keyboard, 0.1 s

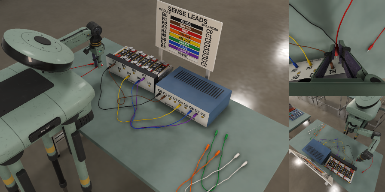R -281 1021 1435, 0 100 1, -64 -1 76, 10. Base. Camera 1138, 0 67 75, 100 0 0

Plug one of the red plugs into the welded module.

> d22 r1 s2 q3 x10
